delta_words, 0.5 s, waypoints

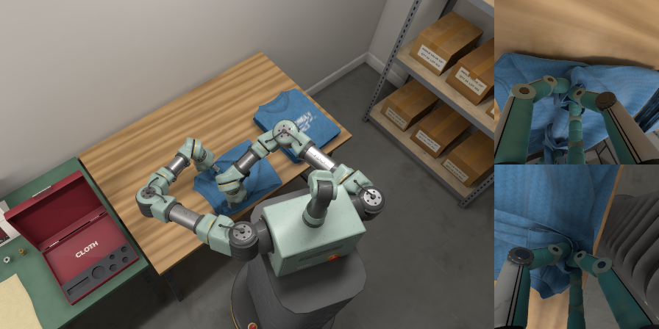R 3 1587 746, 20 97 15, 40 6 -91, 14, tips 0 -18 144, -8 -5 141, -16 8 143. L -122 1587 903, 26 94 21, 9 -24 97, 12, tips 0 -5 143, 15 -10 143, -15 -11 144. Base. Camera 2445, 2 87 50, 100 -2 0

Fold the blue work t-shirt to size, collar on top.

R left 5 down 13 near 5 tipaway 0 open 4t500520489i478487476m527486481 L left 6 down 13 near 5 tipaway 0 open 7t500479483i474516482m527518479 B500500500
